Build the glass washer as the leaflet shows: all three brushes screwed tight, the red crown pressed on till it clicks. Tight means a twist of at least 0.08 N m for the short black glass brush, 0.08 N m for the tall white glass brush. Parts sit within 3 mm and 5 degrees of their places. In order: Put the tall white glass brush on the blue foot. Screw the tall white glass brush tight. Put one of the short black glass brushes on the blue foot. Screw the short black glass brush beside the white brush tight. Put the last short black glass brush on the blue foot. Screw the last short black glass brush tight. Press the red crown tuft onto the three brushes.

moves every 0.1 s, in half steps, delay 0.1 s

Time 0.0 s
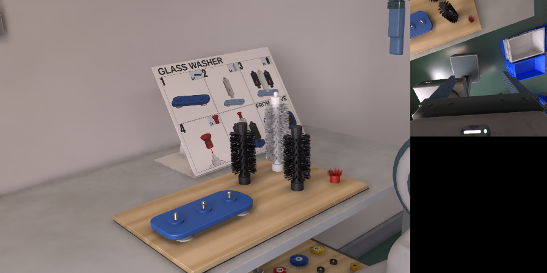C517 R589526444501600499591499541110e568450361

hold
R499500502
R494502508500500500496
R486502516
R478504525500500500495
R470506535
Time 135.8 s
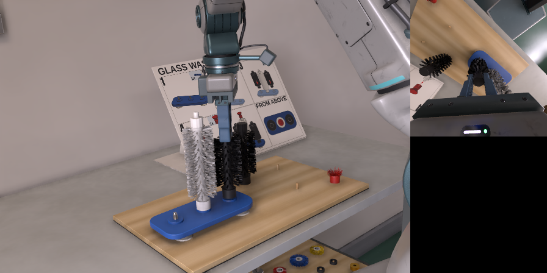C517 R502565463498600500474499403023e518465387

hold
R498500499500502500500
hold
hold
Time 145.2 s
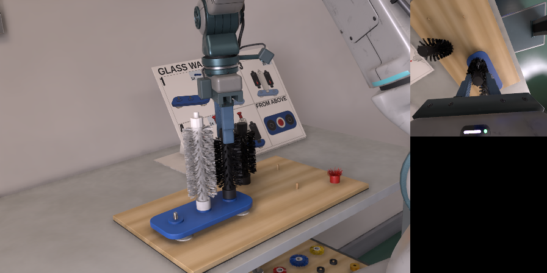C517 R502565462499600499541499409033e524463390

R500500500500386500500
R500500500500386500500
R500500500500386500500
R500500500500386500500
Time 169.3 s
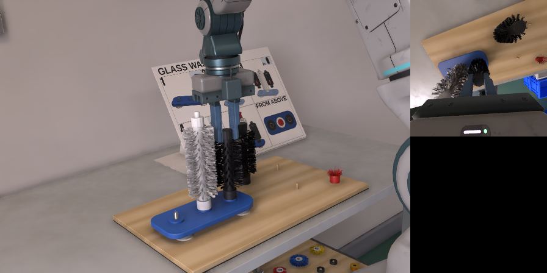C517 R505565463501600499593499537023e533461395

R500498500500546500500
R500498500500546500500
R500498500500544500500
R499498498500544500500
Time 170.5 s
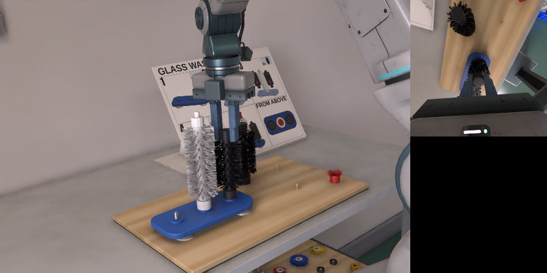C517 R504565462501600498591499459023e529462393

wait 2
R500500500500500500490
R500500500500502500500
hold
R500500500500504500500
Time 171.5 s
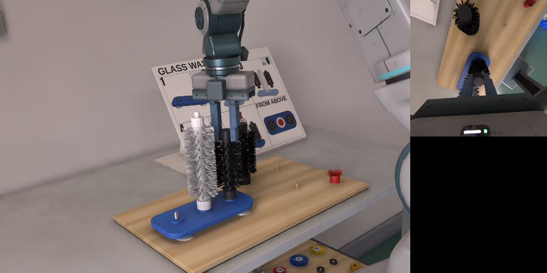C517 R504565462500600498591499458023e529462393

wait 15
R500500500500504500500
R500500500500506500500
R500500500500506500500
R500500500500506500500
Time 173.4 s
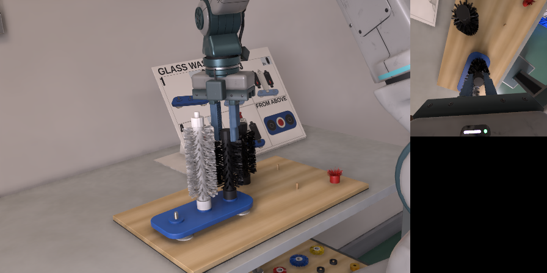C517 R504565462500600498590499456023e529462393

R500500500500506500500
R500500500500506500500
hold
hold
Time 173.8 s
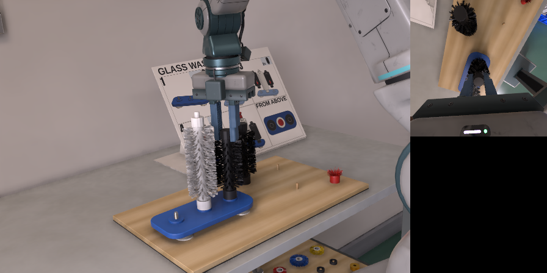C517 R504565462500600498588499453023e529462393

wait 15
R500500500500504500500
R498500501500506500500
R498500501500508500500
R500500500500508500500
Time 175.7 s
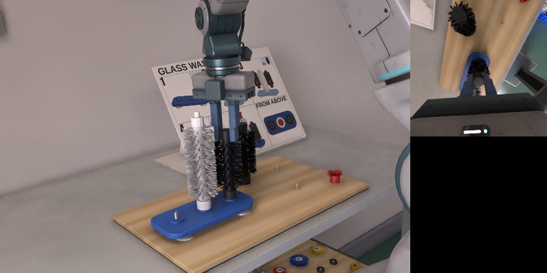C517 R503565462500600498587499451023e529462393

R500500500500508500500
R500500500500506500500
R500500500500504500500
hold
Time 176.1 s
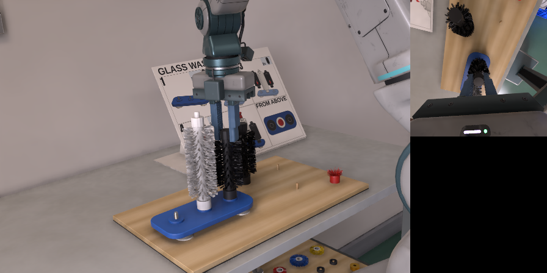C517 R503565462500600498585499447023e528462392

hold
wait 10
R500500500500506500500
R500500500500510500500
R500500500500512500500
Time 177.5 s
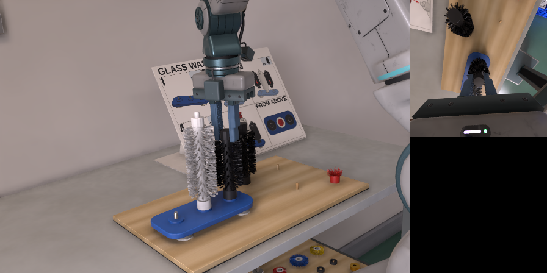C517 R503565462500600498583499444023e528462392

R500500500500512500500
R500500500500512500500
R499500498500512500500
R499498498500510500500
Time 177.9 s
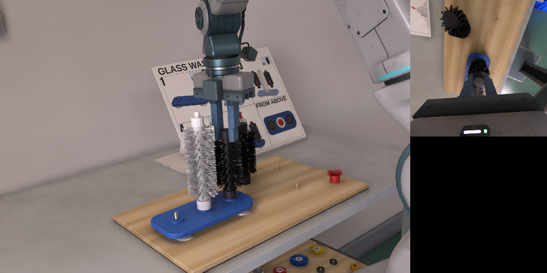C517 R503565462500600498579499438023e528462392

R499498498500510500500
hold
hold
hold
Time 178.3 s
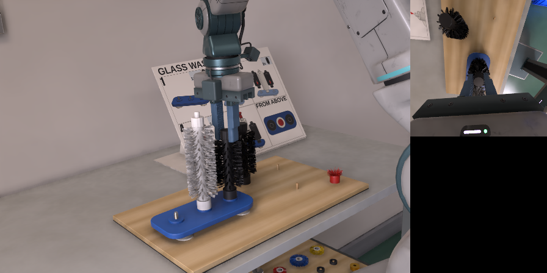C517 R503565462500600498576499435023e528462392

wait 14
R500498500500502500514
R500498500500502500511
hold
R500500500
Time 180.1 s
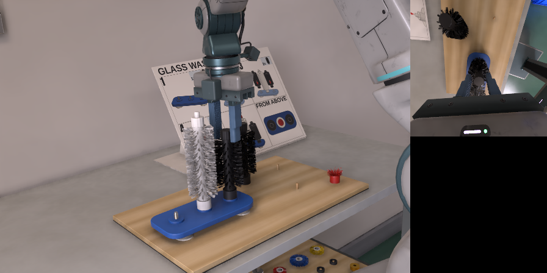C517 R503565462500600499575499434034e528462392

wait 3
R500496500
R500494500
R502490501
R502486501
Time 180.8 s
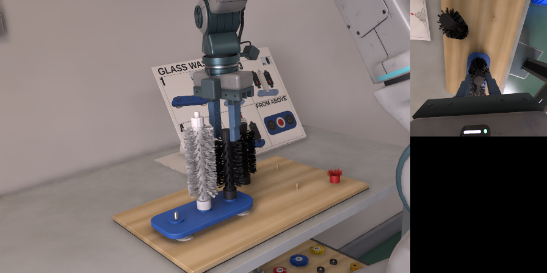C517 R503565462500600499575499434034e528462392

R500482500
R498480501500496500500
R500478500500490500500
R501474502500480500500
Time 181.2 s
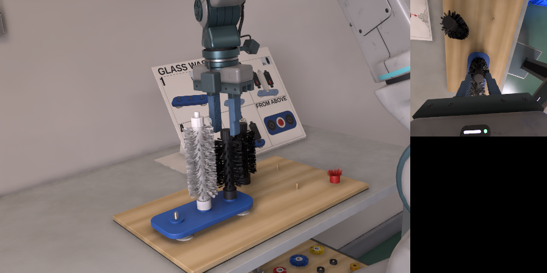C517 R503561462500600499576499435034e529461391

R501470504500472500500
R503470510500466500500
R506474515500464500500
R508480521500464500500
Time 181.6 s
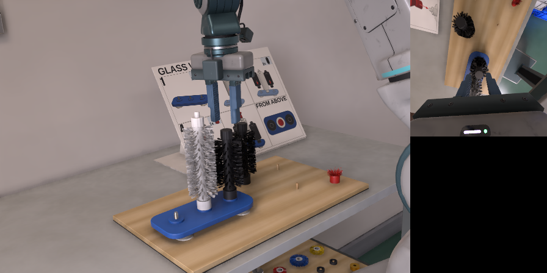C517 R504555464500600499588499453034e532460390

R509486524500464500500
R511492530500464500500
R511496532500462500508
R509500533500462500500
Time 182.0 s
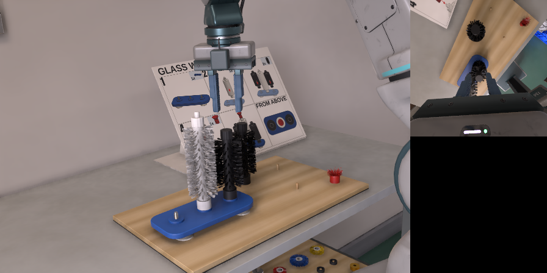C517 R506552469501600499597499477036e533461394

R509502531500464500500
R511504530500464500500
R513504530500464500500
R511502532500464500500
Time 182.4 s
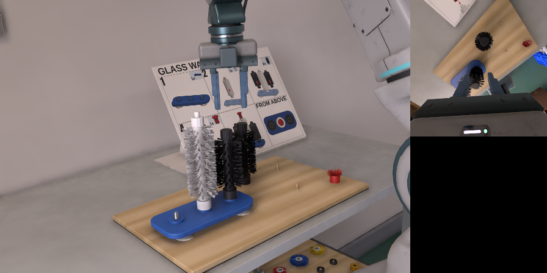C517 R508552475501600499600499501042e533463398

R511502530500464500500
R509502531500464500500
R511502530500464500500
R511502532500464500500
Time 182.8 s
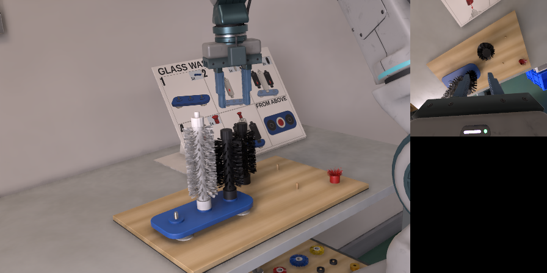C517 R510553482501600499596499527042e534465403

R511502532500464500500
R511506530500464500500
R510510528500464500500
R510514526500464500500
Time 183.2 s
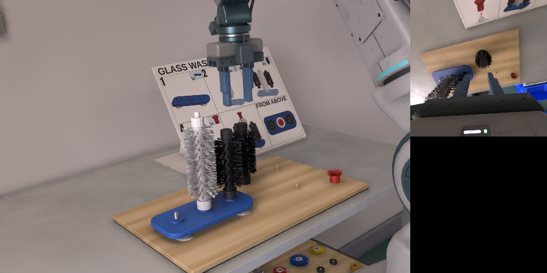C517 R513554489502600499584499554042e535469410

R508518523500466500500
R506520515501468502500
R503522510501472502500
R501518504500478500500
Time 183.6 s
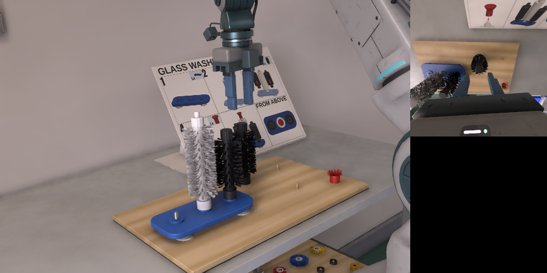C517 R515558494501600499569500573042e537472414

R499516502502482499500
R498514499502488499500
R499512498
R500508500
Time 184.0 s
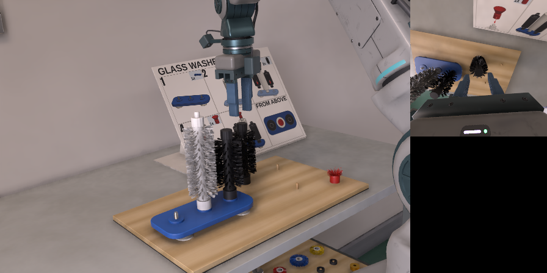C517 R515561494502600500560499580042e537472415

R500506500
hold
hold
hold
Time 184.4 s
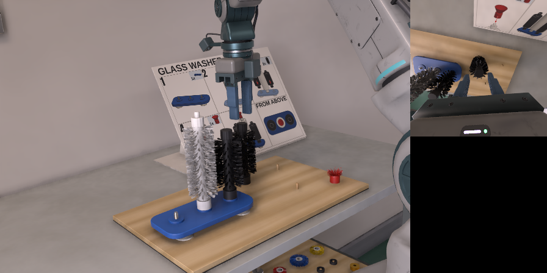C517 R515562494502600500560499580042e537473415

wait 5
R502504499500498500500
R502512499500496500500
R502520499498494501500
R500528500498492501500
R501530502500492500500
